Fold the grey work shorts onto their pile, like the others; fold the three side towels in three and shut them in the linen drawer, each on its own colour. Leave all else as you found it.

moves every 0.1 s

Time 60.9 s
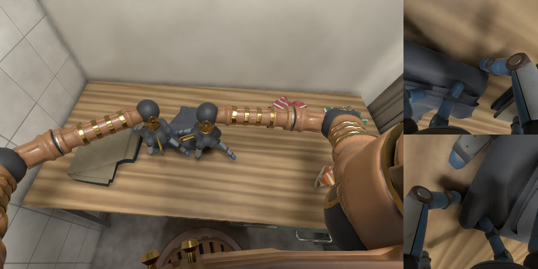C557 R505704363497599511541491591054t500462679i646500658m500537679r354500658e609624335 L453704367497599512458510410048t500534679i645500658m500467678r354500658e373617296 E485557

Rm500502501
Lm500496502
Rm500503501
Lm500495502
Rt500504500m500496500 Lt500495500m500503501
Rt500505500m500495500
Rt500505500m500495500 Lt500494500m500504501
Rt500505500m500495500 Lt500495500m500505500
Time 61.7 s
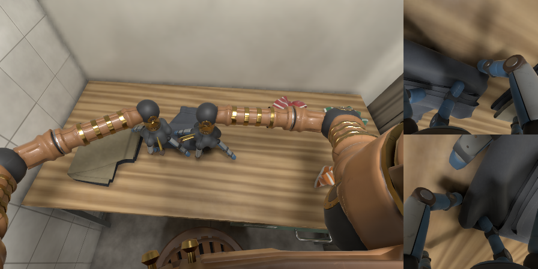C557 R505705363497599511541491591048t500467679i646500658m500534679r354500658e609624335 L453704367497599512458510410040t500529679i645500658m500469679r354500658e373617296 E485557

Rt500505500m500494500 Lt500495500m500501500
Rt500505500m500499500 Lt500495500m500499500
Rt500505500 L499503498t500494500m500499500
Rt500505500 L499503498t500494500
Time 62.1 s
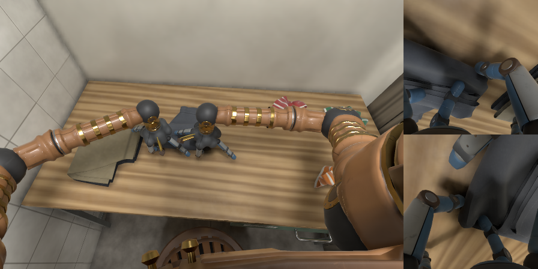C557 R505705363497599511541491591040t500473679i646500658m500533679r354500658e609624335 L453705367497599513458510410034t500523679i645500658m500469679r354500658e373618296 E485557

R499502498t500505500 Lt500494499
R499503498t500505500 Lt500494499
Rt500505500 Lt500494499
Rt500505500 Lt500495500
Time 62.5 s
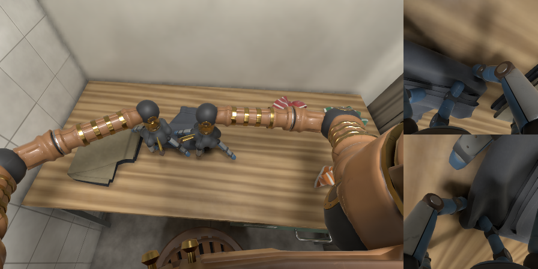C557 R505705363497599512541491591035t500479679i646500658m500534679r354500658e608624335 L453705367497599513458510410028t500516679i645500658m500469679r354500658e373618296 E485557

Rt500506500 L499504499t500495500
Rt500506500 Lt500495500
Rt500506500 L499503498t500494499
Rt500506500 Lt500494499
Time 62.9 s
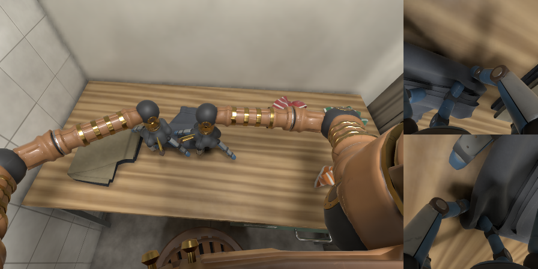C557 R505705363497599512541490591028t500486680i646500658m500534679r354500658e608624335 L453705367497599513458511410023t500511679i645500658m500469679r354500658e373618296 E485557

Rt500506499 Lt500494499
R500503499t500507499 Lt500494500m500500501
Rt500507499 Lt500494500
Rt500507500 Lt500495499m500504499
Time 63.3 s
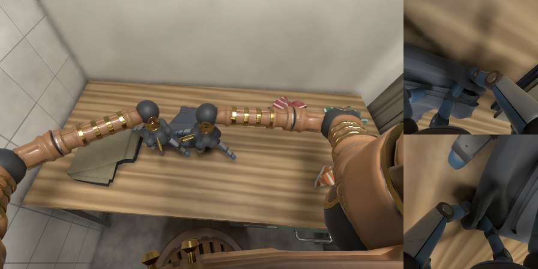C557 R505705363497599512541490591022t500492680i646500658m500534679r354500658e608624335 L453705367497599513458511410018t500506680i645500658m500468679r354500658e373618296 E485557

Rt500507500m500498500 Lt500494496i496500504m500510497r505500504
Rt500506496i499500501m500492497r502500501 Lt500492494i492500506m500513495r507500506
Rt500508493i494500505m500487495r506500505 Lr508500506
R500503499i492500507m500486495r508500506 Li492500506r508500506
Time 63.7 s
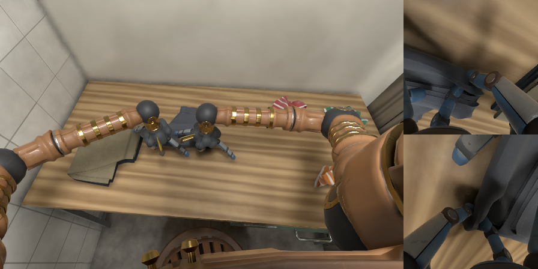C557 R505705363497599511541491591015t500497679i644500659m500531678r357500660e608624335 L453705367497599513458510410010t500501677i638500663m500472677r360500662e373618296 E485557

Ri492500506r508500506 Li492500505r508500506
Ri492500506r508500506 Li492500505r508500506
R500502499i492500506r508500505 Li492500505r508500506
R500503499i492500505r508500505 Li492500505r508500506
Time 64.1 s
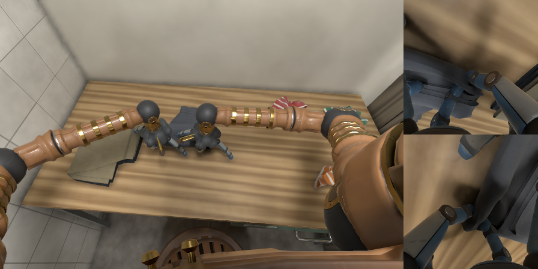C557 R505705363497599511541491591010t500498677i634500667m501528677r367500667e608624335 L453705367497599513458510410009t500501677i629500669m500472677r363500665e373618296 E485557

Ri492500505r508500505 Li493500504
Ri493500504r508500505 L500503499i492500504r508500506
Ri493500504r508500505 Li493500504
Ri493500503r509500504
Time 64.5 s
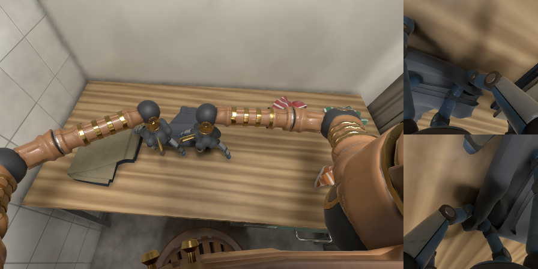C557 R505705363497599512541491591010t500498677i625500673m501528677r376500673e608624335 L453705367496599513458510410009t500501677i621500674m500473677r363500666e373618296 E485557

Ri495500503r508500504 Li495500503
Ri495500502
Ri495500502
R500500499498500500500t500510494i499500500m499486494r501500501 L499501499497500498500t500491494i500499500m500515493r506500504
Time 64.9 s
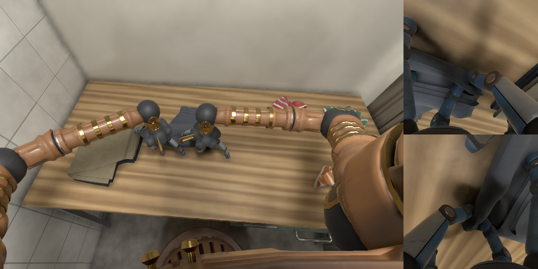C557 R505705363498599511541491591010t500498677i617500676m501528677r380500675e608624336 L453705367496599513458510410009t500501677i619500676m500473677r364500666e373618296 E485557

R499494501497501499500t500517489i502500499m499477488 L499498500495500497500t500485489m500524487
R499486502496501498500t500517488i501500500m499476487r501500500 L498491502495500497500t500484488i499500500m500525486
R500478502496501499500i499500500r502500501 L498484503495501497500t500484489r508500506
R501474503496500500500i498500501r502500501e498488509 L499478504495501497500i498500501r508499505
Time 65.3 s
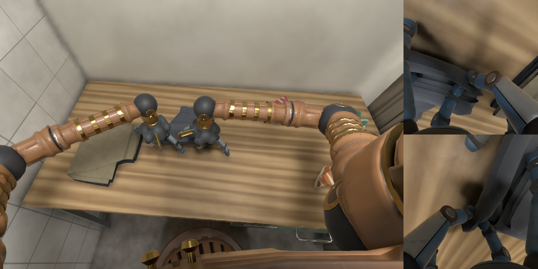C558 R505699363500600506542495591005t500500676i618500676m500525676r382500676e607622337 L453701367500600506458506409005t500500676i617500676m500475676r368501669e373616297 E485557

R501474504497500500500i498500501e498486510 L500473504
R500474504498500500500 L500473504497500500500r502500501
R500475504498500500500r501500500 L500474504r504500502
R501476504498500500500 L500476503498500500500i499500500r505500502e502486510
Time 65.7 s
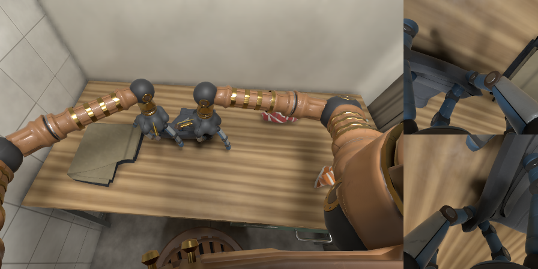C557 R505688365499600502542498591005t500500676i616500677m500525676r384500677e607617341 L453689369501600502458502409005t500500676i616500677m501475676r374500673e373610300 E485557

R500477502498500500500 L499477503497500500500e502485511
R500476501498500500500 L499475504r505500502e503487510
R500475502 L499474503r506500502e502488508
R500475502 L500473502r505500502e501487507
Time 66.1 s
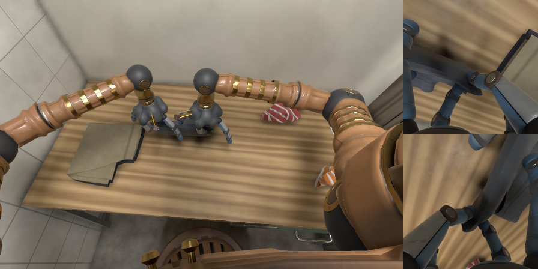C558 R505677367499600500541501591005t500500676i616500677m500525676r384500677e607612343 L452678371501600499458500409005t500500676i615500677m501475676r382500676e373604304 E485557

R501476501499501499500 L501474502e502487508
R501475502 L501474502
R501474503 L501474501499500500500
R501473502e499486507 L501473501
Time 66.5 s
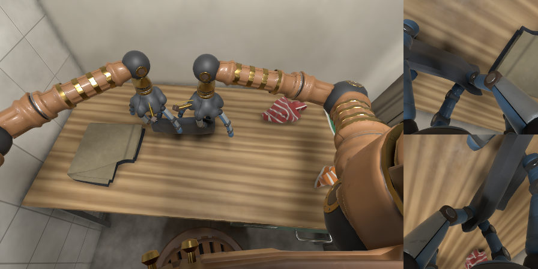C558 R506666368500600499542501591005t500500676i616500677m500525676r384500677e607607346 L453667372501600499458499409005t500501676i615500677m501476676r384500677e373598306 E485557

R501474500e500479509 L500473501
R500475499e501470512 L499474500
R500474499e501470511 L498474500
R501476500e500480507 L499477500
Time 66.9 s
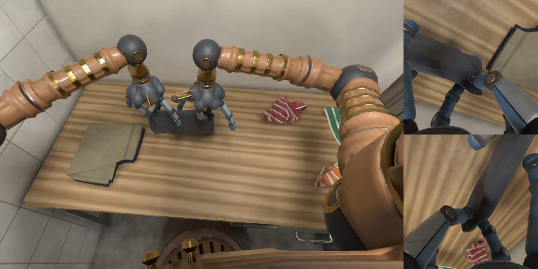C558 R506655368500600499542501591005t500500676i616500677m500525676r384500677e608596350 L453655373501600499458499409005t500501676i615500677m501476676r384500677e372593308 E485557

R500482500e499489505 L499482499
R500489499 L499489499
R500494499
R500498499
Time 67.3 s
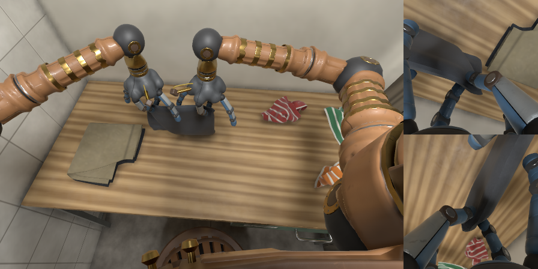C558 R506649369500600499542501591005t500500676i616500677m500525676r384500677e608592351 L453650373501600499458499409005t500501676i615500677m501476676r384500677e372590309 E485557

hold
hold
hold
hold
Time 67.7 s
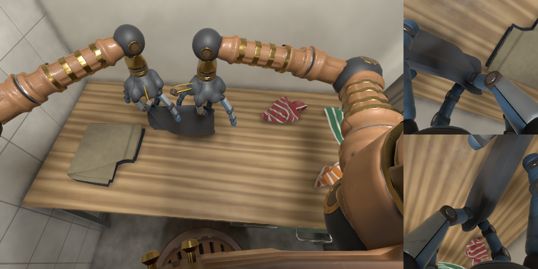C558 R506650369500600499542501591005t500500676i616500677m500525676r384500677e608592351 L453650373501600498458499409005t500501676i615500677m501476676r384500677e372590309 E485557

R500497499 L500497499
R500491499e499493500 L500491499e501491501
R500483499e499484500 L499483499e501482501
R500477498e499478501 L499476498e501478501
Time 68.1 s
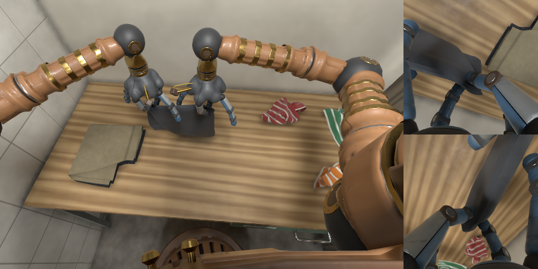C558 R506650369500600499542501591005t500500676i616500677m500525676r384500677e608592351 L453650373501600498458499409005t500501676i615500677m501476676r384500677e372589309 E485557

R500474498e499478501 L499474498e501479502
R500474498e498479501 L499475499e502479502
R500478499e498480501 L500478499e502480501
R500482499e499481500 L500482499e502481501
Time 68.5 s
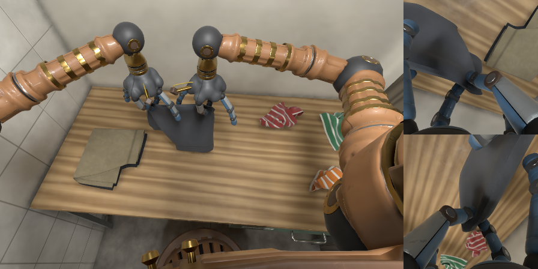C558 R506648369500600499542501591005t500500676i616500677m500525676r384500677e608592351 L453648373501600499458499409005t500501676i615500677m501476676r384500677e372589309 E485557

R500487499e499485500 L499488498e501485500
hold
hold
hold
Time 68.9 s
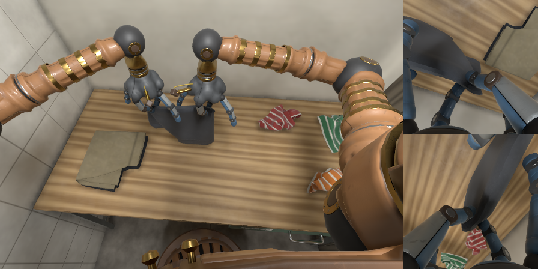C557 R506650369500600499542501591005t500500676i616500677m500525676r384500677e608592351 L453650373501600498458499409005t500501676i615500677m501476676r384500677e372590309 E485557

hold
hold
hold
R500499498
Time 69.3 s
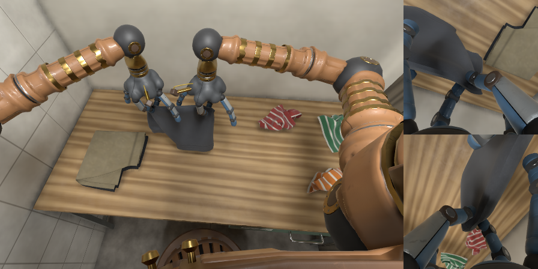C558 R506650369500600499542501591005t500500676i616500677m500525676r384500677e608592351 L453650373501600498458499409005t500501676i615500677m501476676r384500677e372590309 E485557

hold
hold
hold
hold
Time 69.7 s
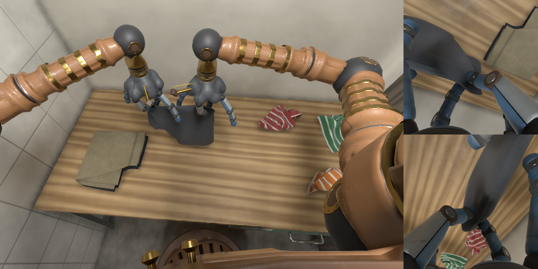C558 R506650369500600499542501591005t500500676i616500677m500525676r384500677e608592351 L453650373501600498458499409005t500501676i615500677m501476676r384500677e372590309 E485557

hold
hold
hold
hold
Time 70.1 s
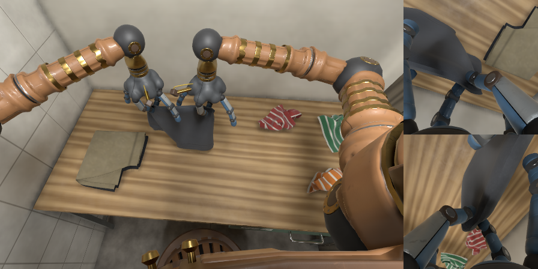C558 R506650369500600499542501591005t500500676i616500677m500525676r384500677e608592351 L453650373501600498458499409005t500501676i615500677m501476676r384500677e372590309 E485557

hold
hold
hold
hold
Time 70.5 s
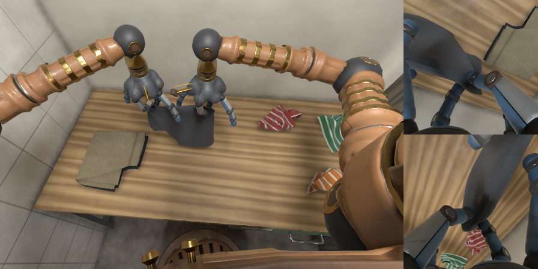C558 R506650369500600499542501591005t500500676i616500677m500525676r384500677e608592351 L453650373501600498458499409005t500501676i615500677m501476676r384500677e372590309 E485557

hold
hold
hold
hold
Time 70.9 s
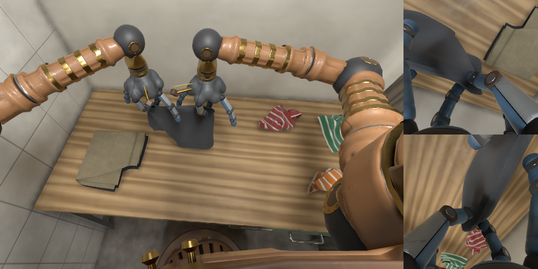C558 R506650369500600499542501591005t500500676i616500677m500525676r384500677e608592351 L453650373501600498458499409005t500501676i615500677m501476676r384500677e372590309 E485557

hold
hold
hold
hold
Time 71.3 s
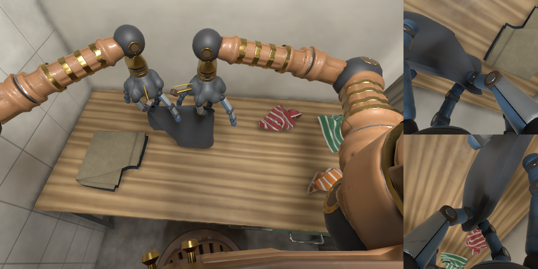C558 R506650369500600499542501591005t500500676i616500677m500525676r384500677e608592351 L453650373501600498458499409005t500501676i615500677m501476676r384500677e372590309 E485557

hold
hold
hold
hold
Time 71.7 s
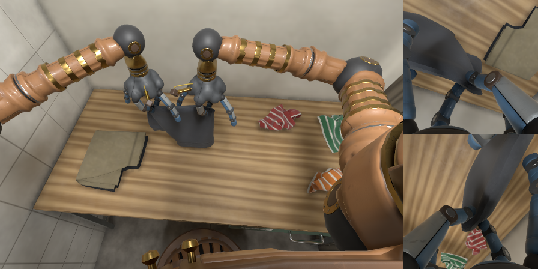C558 R506650369500600499542501591005t500500676i616500677m500525676r384500677e608592351 L453650373501600498458499409005t500501676i615500677m501476676r384500677e372590309 E485557

hold
R497498500500497500500 L499498496501497500500
R494497501500494500500 L499497492501494500500
R492497502501491500500 L497497487500491500500
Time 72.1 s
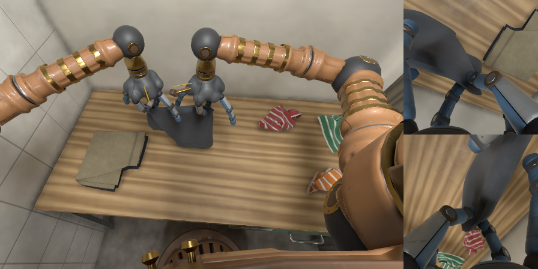C558 R505649369500600499538501593005t500500676i616500677m500525676r384500677e606592352 L453650372501600499462500407005t500501676i615500677m501476676r384500677e371590308 E485557

R490497502501488500500 L496497483500489500500
R489496502500487500500 L496496482500488500500
R489495503500488500500 L496496482500487500500
R489496504501488500500 L496496482500487500500e493501493
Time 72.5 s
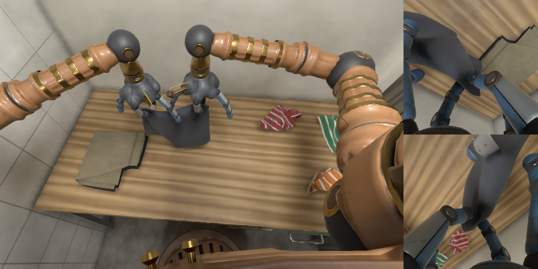C558 R500648371500600499520501598005t500500676i616500677m499525676r384500677e602590354 L451648365501600500480500402005t500501676i615500677m502476676r384500677e368593304 E485557

R489497504501488500500 L497497482500488501500e491491495
R490497504500488500500 L497497482500488501500e490485496
R490497504500487501500e489493506 L497497482499488500500e491491494
R489496504501487501500 L497496481499488500500e493500493
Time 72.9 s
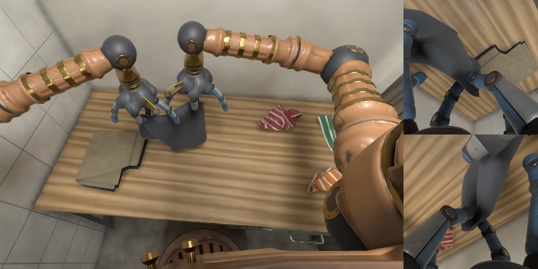C558 R496647374500600499500501600005t500500676i616500677m499525676r384500677e598587357 L450648357500600500500500400005t500500676i615500677m503476676r384500677e363588301 E485557

R489496504501488500500 L498496482500488500500e494503492
R490497503500488500500 L498496482500488500500e494504492
R490497503500488500500 L496496483500488500500e494502493
R490497504501487500500 L497497483500488500500e492493494
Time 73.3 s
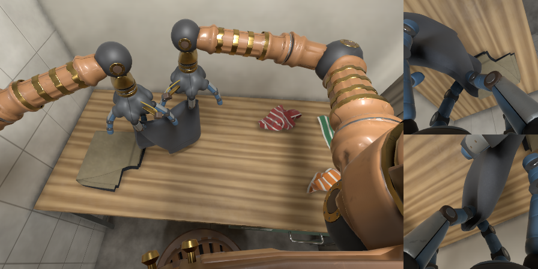C557 R491647376500600499481501598004t500500676i616500677m498525676r384500677e594585359 L449647350500600500519501402005t500500676i615500677m504476676r384500677e360590297 E485557

R490496504501488500500 L498498484500488500500e491484495
R492497503501491500500 L498498486500490500500e493488496
R494498501500493501500 L499498489500493500500
R497498500
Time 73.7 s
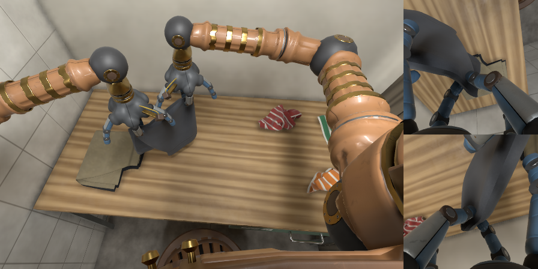C557 R487646378500600500466500594004t500500676i616500677m498525676r384500677e590583361 L448646344499600501534501406005t500500676i615500677m504476676r384500677e357585295 E485557

hold
R501499499501500500500 L500499499499500500500
hold
hold
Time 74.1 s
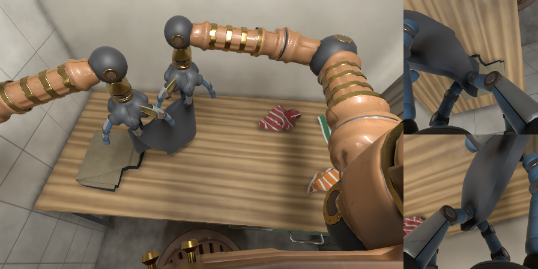C558 R487646378500600500465500594004t500500676i616500677m498525676r384500677e590583361 L448646344499600500534500406005t500500676i615500677m504476676r384500677e357585295 E485557

hold
R501499499 L501499498
R502499499 L502499499 B500500501
R504499499 L504499500 B500501502
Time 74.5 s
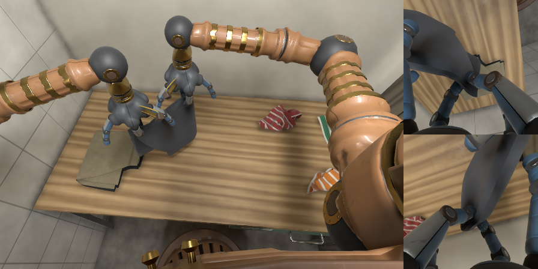C557 R487646378500600500465499594004t500500676i616500677m498525676r384500677e590583361 L448646344499600500534500406005t500500676i615500677m504476676r384500677e357585295 E485557

R507499499500501500500 L505499500500501500500 B501501504
R509499499 L507499500500502500500 B501502506
R510499499500502500500 L509499501 B501502507
R512499499 L510499501501501500500 B502502508
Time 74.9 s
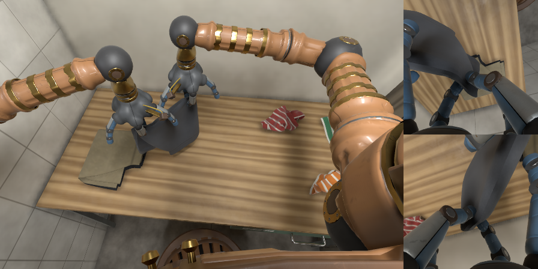C558 R491646378499600500467500594004t500500676i616500677m498525676r384500677e594584359 L451646344499600500533500405005t500500676i615500677m504476676r384500677e359585298 E485557

R515498499500502500500 L512499501501502500500 B502503510
R517499499500502500500 L514499502500503500500 B502504512
R518499498500503499500 L515499502500503500500 B502504513
R520498497500503499500e515498494 L517499501500503499500 B503504514
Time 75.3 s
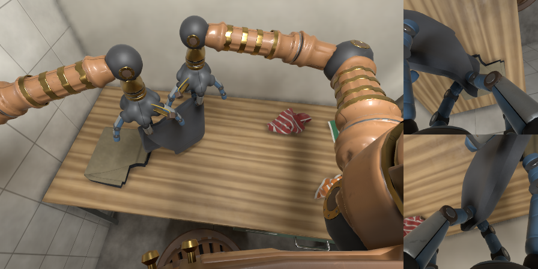C558 R498646378500600500470500595004t500500676i616500677m498525676r384500677e600585357 L457646346499600500529500404005t500500676i615500677m504476676r384500677e364586302 E485557

R522499498500503500500e518498492 L518499501500503499500 B503504516
R524499498500504500500e519500491 L520499502500503500500 B503504517
R525499496500504500500e520501490 L521499502501503500500e517497515 B503505518
R527499496500503500500 L523498501501504500500e517497515 B503506519
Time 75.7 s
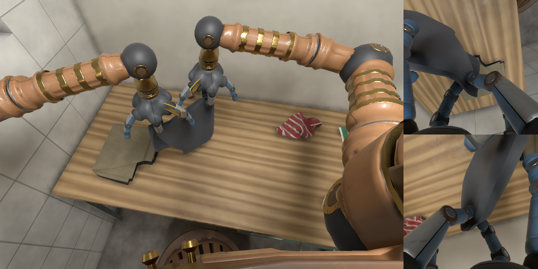C558 R509646377499600501476499597004t500500676i616500677m498525676r384500677e610584352 L466646347499600500524500403005t500500676i615500677m504476676r384500677e370585309 E485557

R527499495500504499500 L523498501500504500500e519498515 B503506520
R528499495500504499500 L523499501500504500500e520500515 B503506520
R529498495500504500500 L524499501501505500500e520500514 B504506521
R530498494500505500500 L526499500501505499500e521501514 B504506522
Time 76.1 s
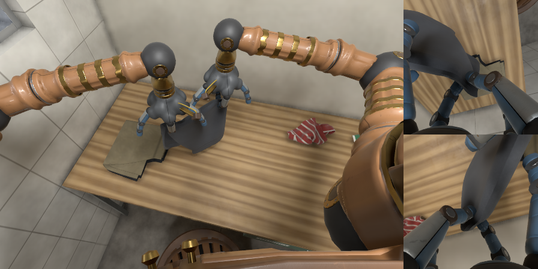C557 R522646375499600501481499598004t500500676i616500677m498525676r384500677e621585345 L477646349499600500517500402005t500500676i615500677m504476676r384500677e379585316 E485557

R531499493500505499500 L527499500500504499500e522500514 B504506523
R531499493499504499500 L527499499500504500500e523500514 B504507523
R531498492500504500500 L527498499500505500500e523499513 B504507523
R531499491500505500500 L527499498500505499500e524500512 B504507524
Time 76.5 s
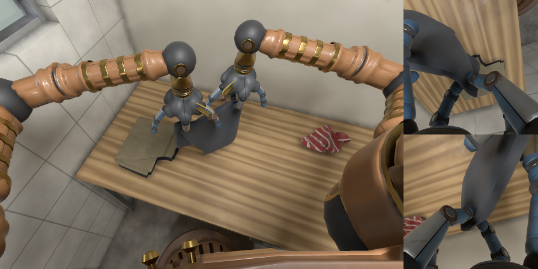C558 R536646373499600501488499599004t500500676i616500677m498525676r384500677e633585334 L490646349499600500510500401005t500500676i615500677m504476676r384500677e390584322 E485557

R532498490500505499500 L527499497501504499500 B504506524
R531498489500505499500 L527499497501505500500 B504506524
R531499489500505500500 L528499497500505500500 B504507524
R531499489499505500500 L527499496500505499500 B504507523
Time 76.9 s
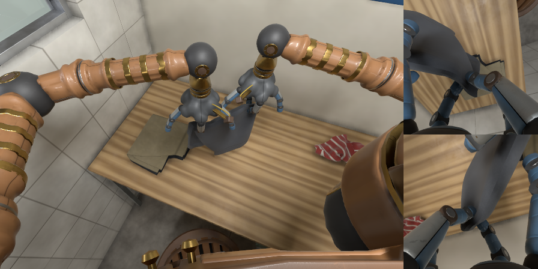C557 R550646369499600501496499600004t500500676i616500677m498525676r384500677e643586322 L502646349499600500503500400005t500500676i615500677m504476676r384500677e401584327 E485557

R530499489499504499500 L526499495501504499500e524498509 B504507523
R529499488500504499500 L525499496501504500500e524496509 B504506523
R528498487500505499500 L525499495500505500500e524499508 B504506522
R527498488500505500500e515497474 L525499494500504499500e524500506 B504506521
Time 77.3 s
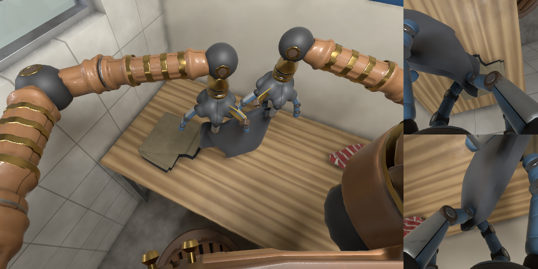C557 R564645364500600501503499600004t500500676i616500677m498525676r384500677e652586309 L514646347499600500496500400005t500500676i615500677m504476676r384500677e412582331 E485557

R526499488500504500500 L524498494500504499500 B503506520
R525498488500503499500 L522498495501504499500 B503506520
R523498487500504499500 L521499494501504500500 B503506519
R521498488500504500500 L519499494500503500500 B503505518
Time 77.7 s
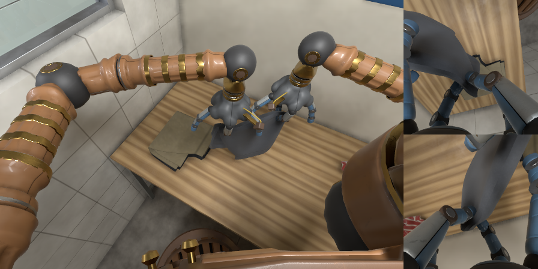C557 R575646359500600501509499600004t500500676i616500677m498525676r384500677e658586297 L525646346499600500490500401005t500500676i615500677m504476676r384500677e422583333 E485557

R520499489499503500500 L518499494500503499500 B503504517
R519499490499503499500 L517499494500503499500 B503504516
R517499490500503499500 L516499495500503500500e517496503 B503504514
R515499490500503500500e506498482 L514499494501503500500 B502504512
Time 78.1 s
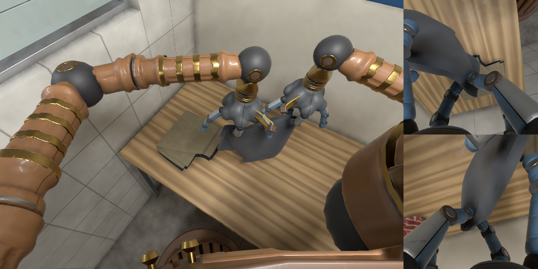C557 R583646355500600500514500599004t500500676i616500677m498525676r384500677e661586287 L533646344499600500485500401005t500500676i615500677m504476676r384500677e429582335 E485557

R513498491500502500500 L512498494501502500500 B502503511
R511498491500502500500 L510498494500502500500 B502503510
R509499492 L508499496500502499500 B501503509
R508499494500501499500 L506499497 B501502507
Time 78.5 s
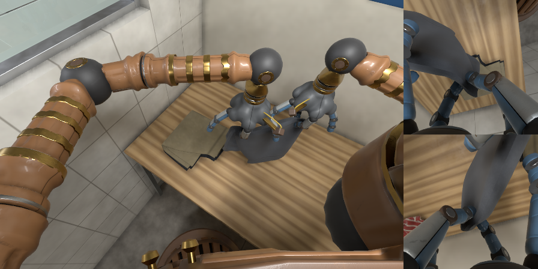C557 R589646352500600500517500599004t500500676i616500677m498525676r384500677e663585279 L538646342500600500482500402005t500500676i615500677m504476676r384500677e434582335 E485557

R505498495500501499500 L505499496500501500500 B501501506
R504498496500501500500 L504499497 B501501504
R503499497
hold
